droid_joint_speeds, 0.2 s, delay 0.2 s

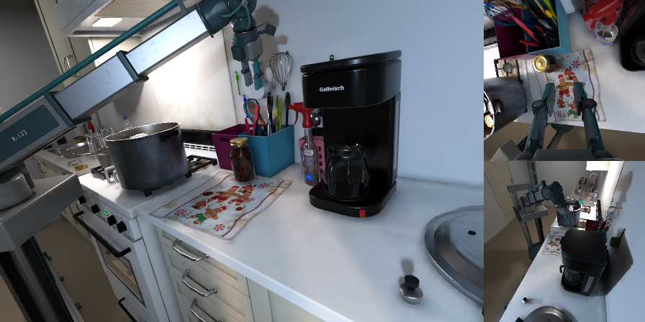R joints 1 111 189 187 29 -105 151, 847 92 390, 7 46 -88, 61 -72 -33, 29. Torso joints 715. Camera 774 -732 420, 0 95 -32, 99 -5 -15

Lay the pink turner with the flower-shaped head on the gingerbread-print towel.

[-0.24, -0.05, 0.003, 0.003, 0.09, 0.21, -0.22, 0.70, 0.000]
